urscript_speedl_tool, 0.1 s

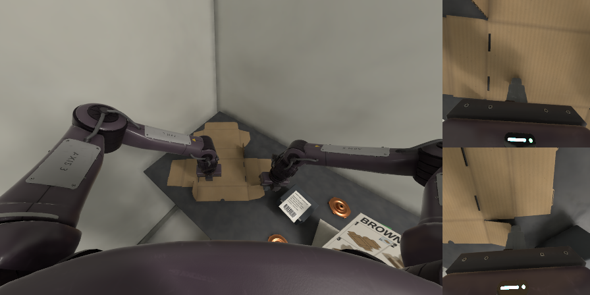R 212 683 272, -12 99 0, 99 12 1, 0. L -57 696 338, -1 99 17, 100 1 2, 0. Base. Head 0 53. Camera 712, 0 80 60, 100 0 0

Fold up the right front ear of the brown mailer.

speedl(in_tool([-0.005, -0.050, -0.048, 0.59, 0.00, 0.02]), a=5) # right
rq_move(255) # right
speedl(in_tool([0.000, 0.000, 0.000, 0.00, 0.00, 0.00]), a=5) # left
rq_move(255) # left
set_base([0.000, 0.000, 0.00])
set_head([0.00, 0.00])
